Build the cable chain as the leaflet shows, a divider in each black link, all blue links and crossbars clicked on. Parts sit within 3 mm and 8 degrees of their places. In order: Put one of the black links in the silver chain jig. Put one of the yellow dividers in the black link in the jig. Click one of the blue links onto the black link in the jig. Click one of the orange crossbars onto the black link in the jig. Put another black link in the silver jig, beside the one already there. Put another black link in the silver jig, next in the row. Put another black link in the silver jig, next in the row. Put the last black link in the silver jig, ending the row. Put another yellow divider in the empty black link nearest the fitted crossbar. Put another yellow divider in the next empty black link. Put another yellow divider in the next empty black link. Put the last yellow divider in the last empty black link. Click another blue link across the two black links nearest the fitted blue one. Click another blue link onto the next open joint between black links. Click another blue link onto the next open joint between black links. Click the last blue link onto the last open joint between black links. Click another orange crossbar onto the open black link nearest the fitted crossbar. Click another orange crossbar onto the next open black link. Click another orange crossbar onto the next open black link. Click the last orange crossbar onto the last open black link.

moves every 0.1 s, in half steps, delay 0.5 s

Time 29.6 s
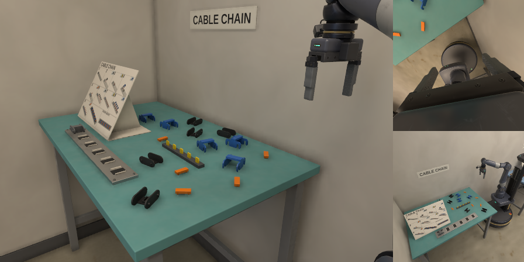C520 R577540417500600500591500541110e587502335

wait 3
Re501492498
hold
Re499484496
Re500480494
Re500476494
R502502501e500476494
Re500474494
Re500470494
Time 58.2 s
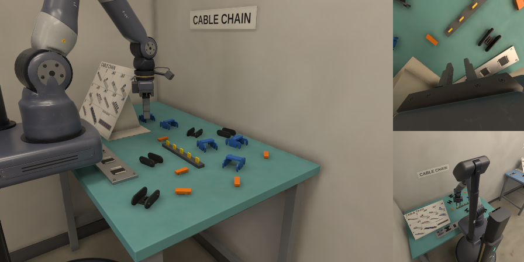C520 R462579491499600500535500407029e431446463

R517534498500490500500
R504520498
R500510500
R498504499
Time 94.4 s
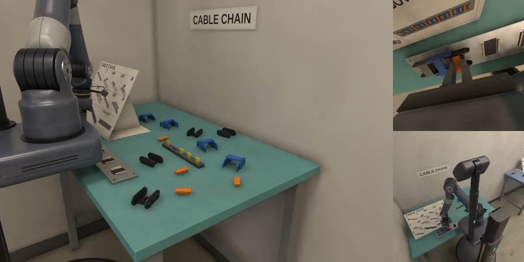C520 R387597514492600494560500420015e395457493

R498508499504500495500
R500512497
R500516497
hold
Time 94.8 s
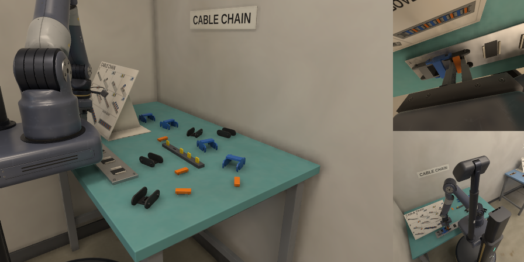C520 R387598514498600498560500420015e393457493

hold
R500508497
R500502497
R500496497
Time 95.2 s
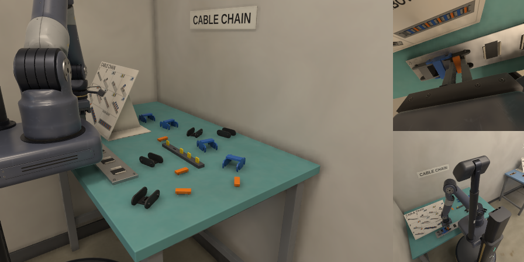C520 R387598514500600500560500420015e392457493

R500492497
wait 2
R501498498
R501502498500500500516
hold
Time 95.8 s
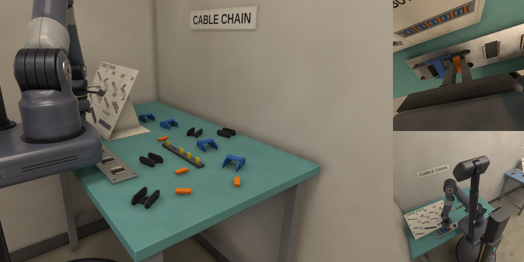C520 R387597514500600500560500420015e392457493

hold
hold
R501498498
R501488498
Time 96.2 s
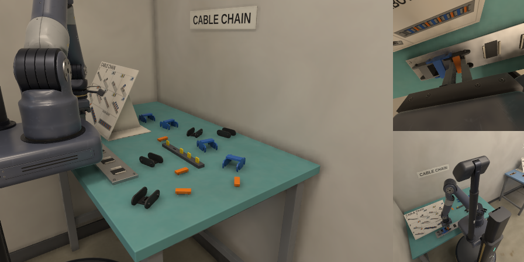C520 R387598514500600500560500420021e392457493

R501474498500500500526
R510458497500504500500
R522446494500508500500
R544436488500512500500
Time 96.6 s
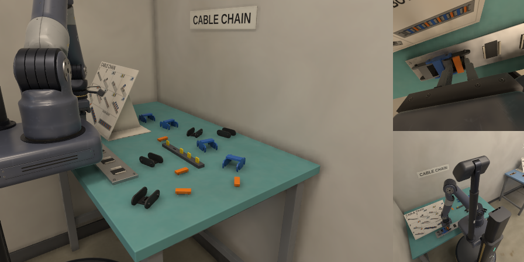C520 R387597514500600500560500420031e392457493

R561432486500518500500
R572430485500520500500
R578432484500522500500
R579434485500522500500
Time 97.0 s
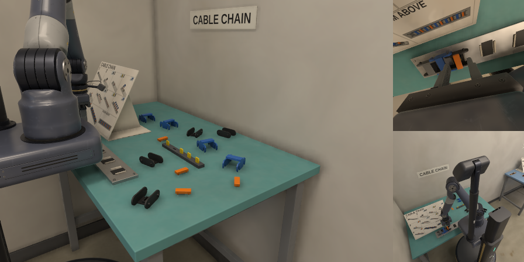C520 R390589514500600500558500418051e394451484

R579434485498522499500
R581434484498522499500
R582436485498522499500
R584442489500522497500
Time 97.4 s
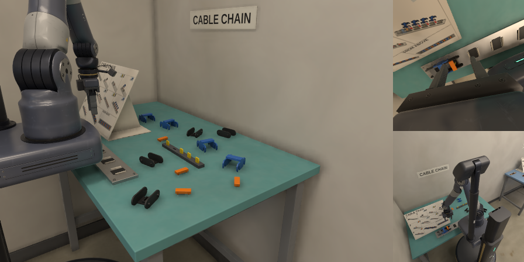C520 R405574511499600500545500411057e403442467

R592450492500522497500
R598470500498524499500
R602492508498526499500
R603514516498526499500
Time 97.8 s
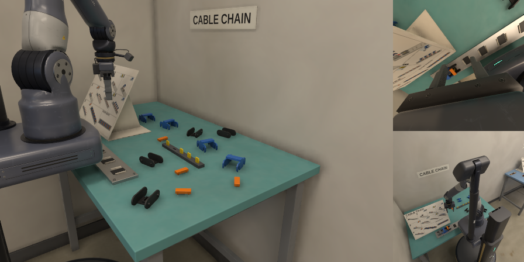C520 R422559508499600500529500404057e406439453

R599530523500526500500
R596538526501526498500
R596542526500526497500
R596544526500526497500
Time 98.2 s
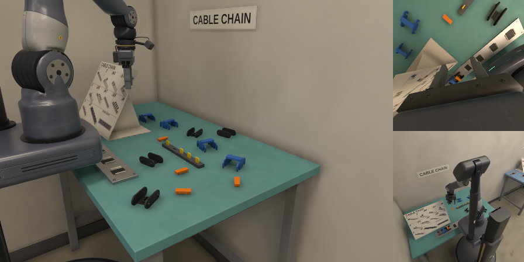C520 R443552508499600500511500401057e410439452

R596544526501524498500
R593542526501524498500
R595542527501526498500
R595542527500526497500
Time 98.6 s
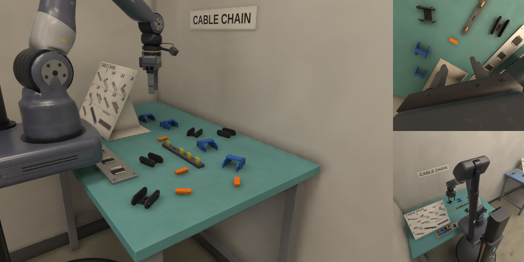C520 R464559514499600500492500400057e424445464

R593542526498524499500
R593542526500524500500
R595542527501526498500
R593542526501526498500
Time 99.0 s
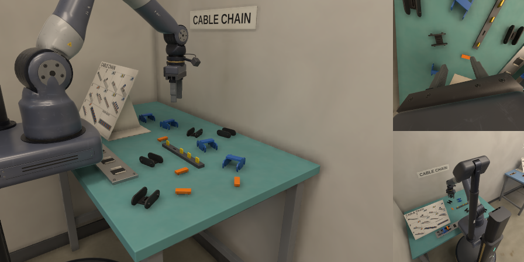C520 R485569520499600500473500404057e440455474

R592544525501526498500
R586544523501524498500
R579544522501522498500
R558542517501516498500
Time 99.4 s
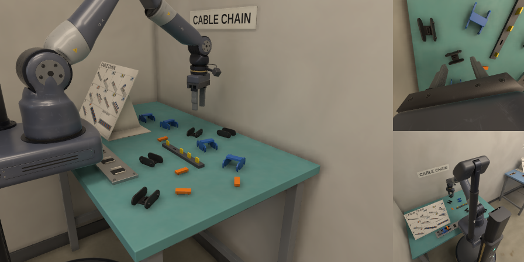C520 R505578526499600499455499411057e454469481

R536540510501510498500
R516530505
R504518501
R498508499
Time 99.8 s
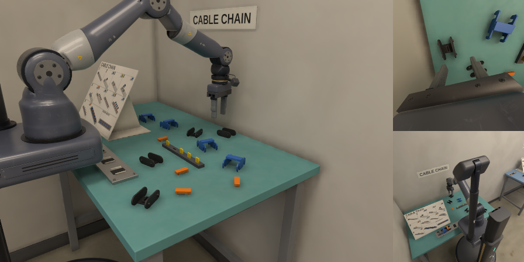C520 R525588531499600500439499421057e467488486

R498504499
R498502499
hold
hold
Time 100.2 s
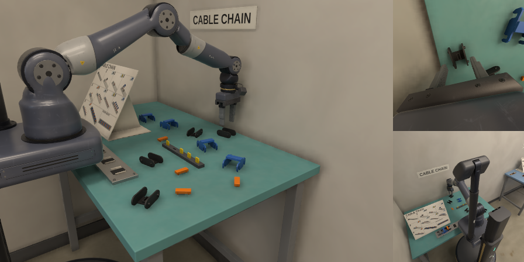C520 R530595533499600500436500424057e470496487

hold
hold
hold
hold
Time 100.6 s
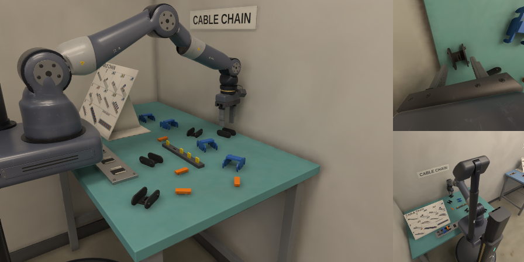C520 R530595533500600500436500423057e470496487

R498498499
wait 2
R498512496
R499528494
R499538494
R500540497
R498528499
R498512499
hold
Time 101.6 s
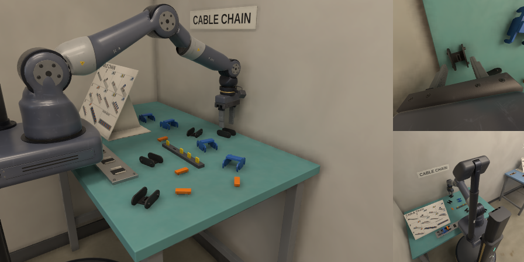C520 R529599532500600500436500423057e471498487

hold
R498498499500500500460
R498498499500500500460
R498498499500500500460
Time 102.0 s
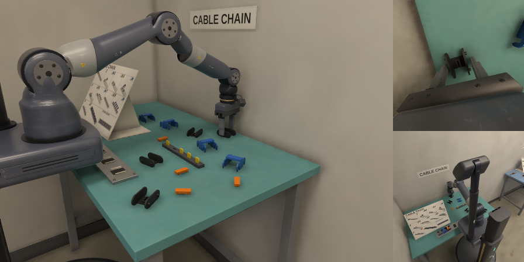C520 R529605532500600500436500423057e472502488

R500498497500500500460
R500496497500500500490
R498488499500500500490
R498474499500500500490
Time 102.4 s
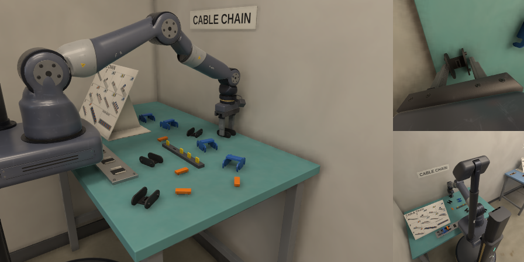C520 R529605532500600500436500423044e472502488

R498460499
R497448498
R486442492
R468440483500502500500
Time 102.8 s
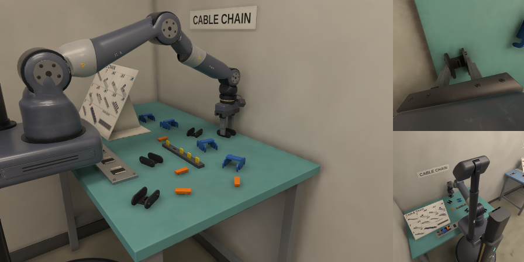C520 R529604532500600500436500423041e472501488

R442452471500504500500
R419466461500506500500
R408480455500506500500
R406490455499506502500
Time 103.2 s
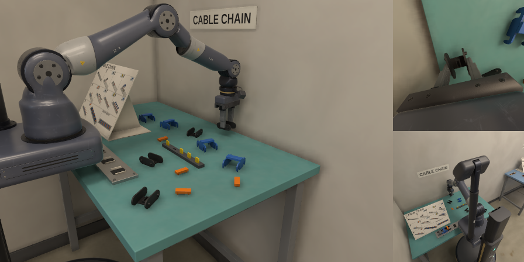C520 R528594532500600500436500423041e469493487

R402494453499506502500
R402494453500506500500
R405492453500506500500
R404494454499506502500
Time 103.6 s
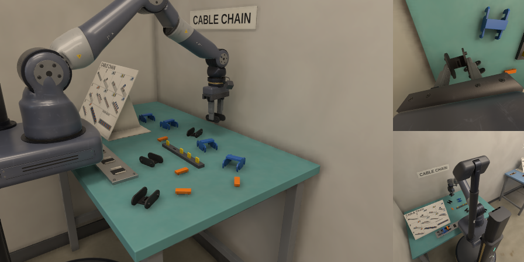C520 R510586523500600500432500426041e460475482

R405494453499506502500
R404494451499506502500
R404494454502506501500
R406494455502506501500
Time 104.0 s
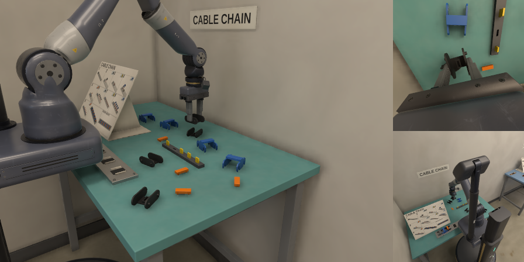C520 R489584513501600500429501430041e449462477

R404494454499506502500
R404498457499506502500
R400502469500506500500
R401506482500506500500
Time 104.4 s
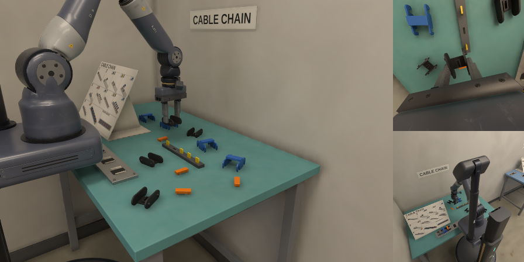C520 R471584504500600500426500433041e438453472

R408512495499506502500
R427514507500504503500
R447512510
R471508508502502501500
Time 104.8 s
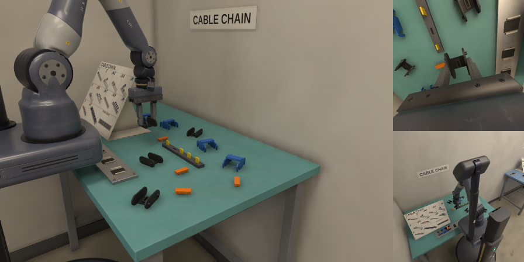C520 R449583495500600500423500436041e427447468

R486504505
hold
hold
R501500498
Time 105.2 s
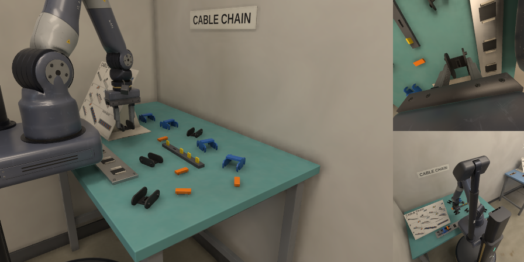C520 R433586495500600500421500439041e420446472

B499500500
B492504500
B480510500
B467517499
B457522499
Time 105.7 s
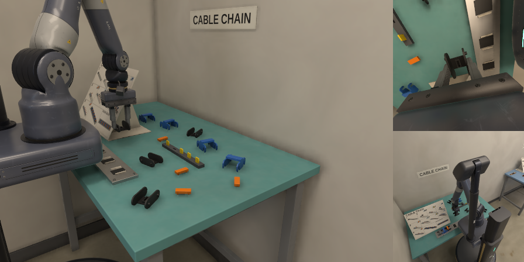C520 R431586496500600500421500439041e420447473

B452524500
B451523500
B456521499
B467516499
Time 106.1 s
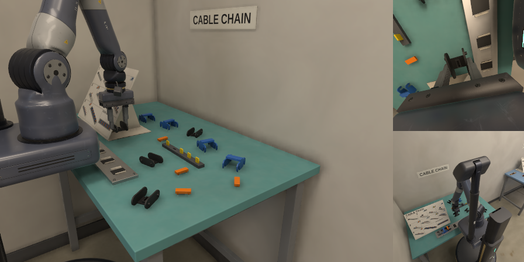C520 R425587495499600500421499439041e411447471

B480510500
hold
hold
R508500506499500502500 B500500500
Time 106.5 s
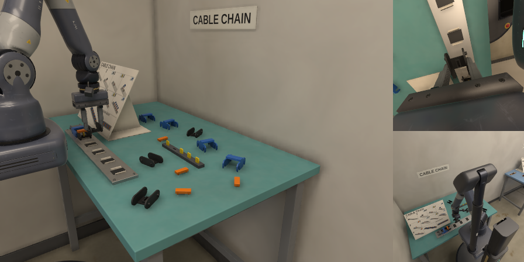C520 R402586490500600500421500439041e389447467

R512500514498500503500
R522504524495500506500
R532510534494500508500
R529522532494500508500
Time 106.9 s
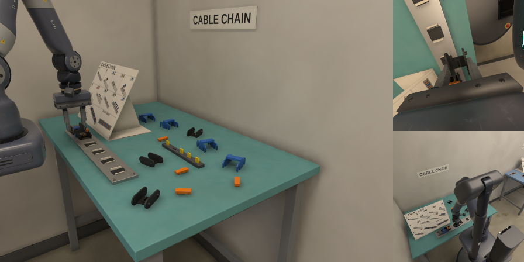C520 R394586488500600500420500439041e383447466

R520532523495500506500
R512536511
R503536502
R501530498
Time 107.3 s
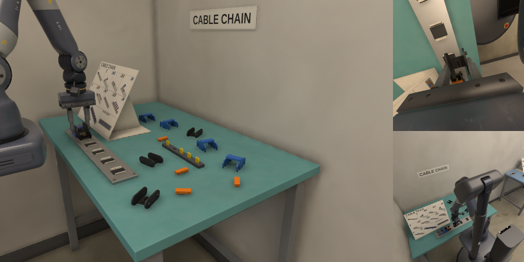C520 R398588494495600497421494440041e387450470

R500520497
R500512500
R498508499
hold
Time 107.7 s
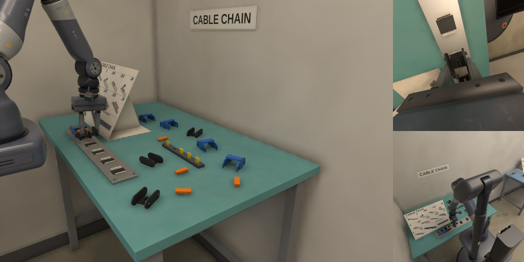C520 R401595497492600494421490440041e393456478

hold
hold
hold
hold
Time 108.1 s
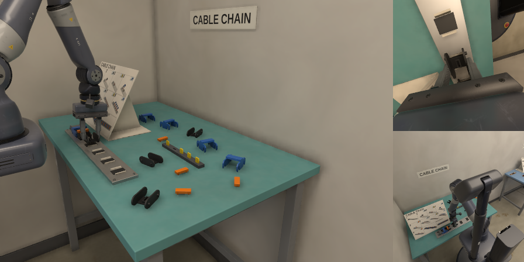C520 R401599497493600494421491440041e394459480

R500502500
R502506501
R500508500
R500508497
R496504495
R495502494
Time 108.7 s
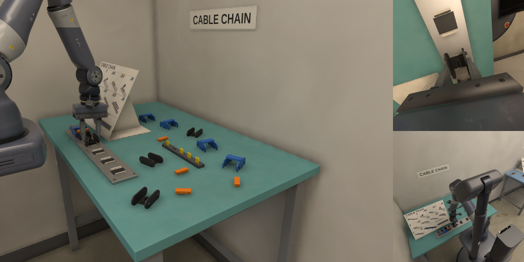C520 R401600497493600494421491440041e395459481

R496504495506500492500
R498506496511500486500
R500504497507500490500
hold
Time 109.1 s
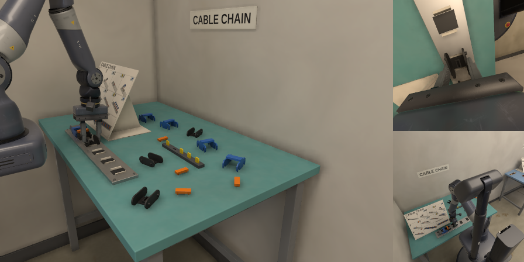C520 R401601498493600494421491440041e395460482

R501502498500500500500
hold
hold
R501500498
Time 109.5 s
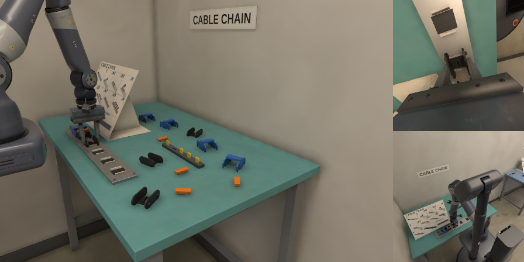C520 R400602497500600500421500439041e393460482

R501498498500500500516
hold
hold
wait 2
R500490497
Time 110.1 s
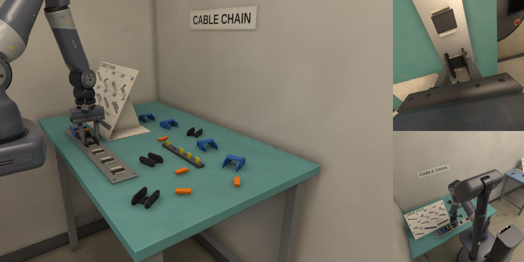C520 R401602497500600500421500439046e393460482

R500480497
R501470498
R503460500
R518452496500506500500
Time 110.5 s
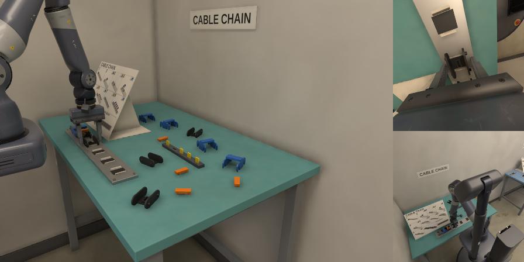C520 R401602497500600500420500439057e393460482

R536448492500512500500
R562454487500520500500
R582462485500524500500
R598466484500528500500
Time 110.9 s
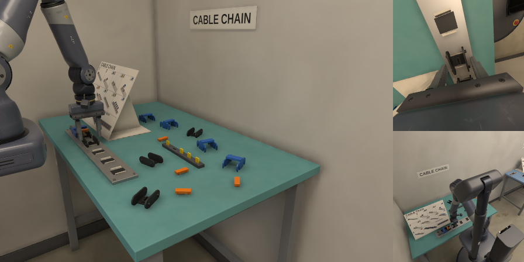C520 R401596497500600500421500439057e391455477

R598472487498528499500
R600478493498528499500
R602484505500528500500
R601492519500530500500
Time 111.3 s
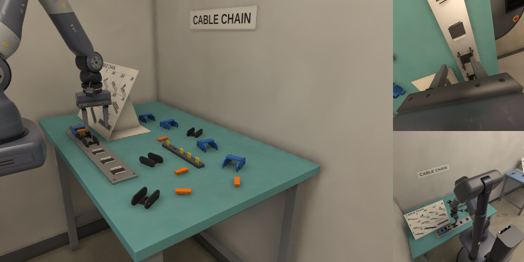C520 R414585495499600500413500451057e393450466

R594500531498528499500
R590506543498528499500
R587510551501530498500
R586512555501530498500
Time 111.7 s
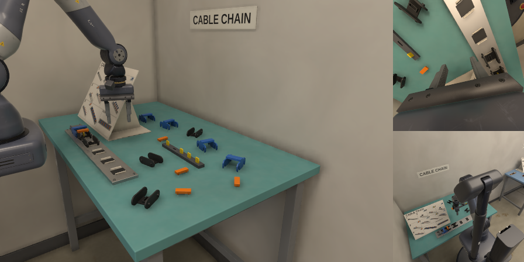C520 R436580495499600500404499471057e401452462

R585514557500528497500
R585514557500528497500
R583514556501528498500
R583514556500530500500
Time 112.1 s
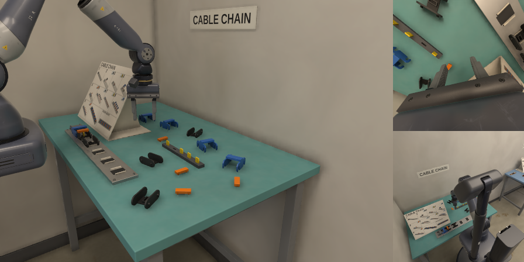C520 R456582504499600500400499493057e412461467

R582514555501528498500
R580518553501526498500
R574522551501526498500
R554526538501520498500
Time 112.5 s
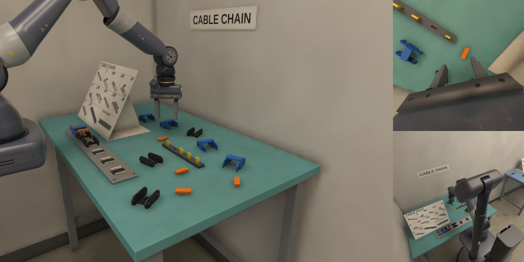C520 R475585517500600499401500515057e423475475

R533528523501512498500
R517522511
R506516502
R500510500
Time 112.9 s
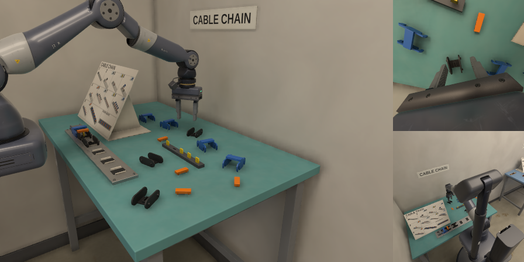C520 R494590530499600499407499538057e432496481

R498504499
R498500499
hold
hold
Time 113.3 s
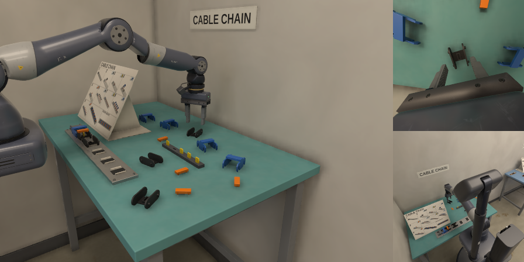C520 R497595532499600499409500541057e435507483

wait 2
R495512496500502500500
R492528497
R494538498
R498538499
R500526497
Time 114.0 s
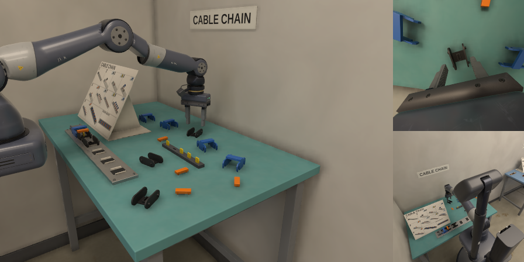C520 R497596532500600500409500541057e435507483

R500510497
R498502499
hold
R498498499500500500460
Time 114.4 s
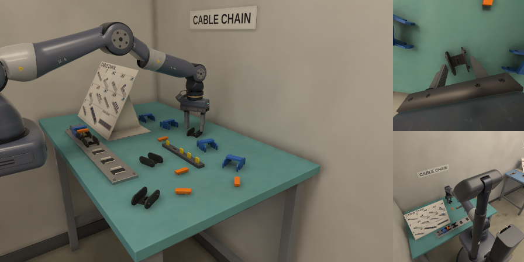C520 R496603532500600499409500542057e435511484

R498498499500500500460
R498498499500500500460
R498498499500500500460
R500498497500500500490
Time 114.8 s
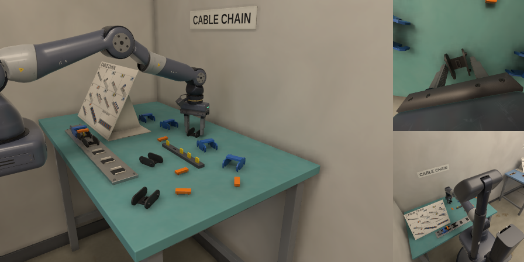C520 R496605532500600500409500542057e436512484

R501498498501500498490
R501492498501500498490
R498480499
R498466499
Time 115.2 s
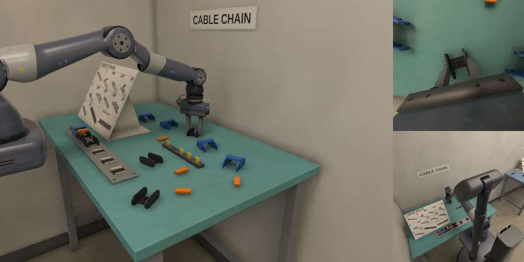C520 R496605532500600499409500542041e436512484

R498454499
R492444494500496503500
R479442484500492503500
R462450471499484502500
R438464456499476502500
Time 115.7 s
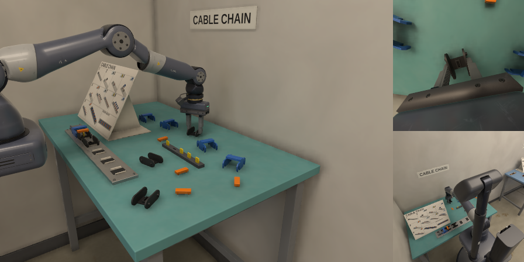C520 R496602532500600500409500542041e435509484

R424478445499470502500
R418490440498468503500
R414496437498468503500
R414498437499468504500
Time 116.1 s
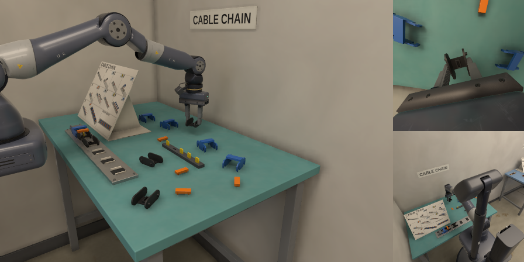C520 R494591530499600500407499537041e432496481

R414498437499468504500
R418500440499468504500
R416500441499468504500
R414498442499468504500
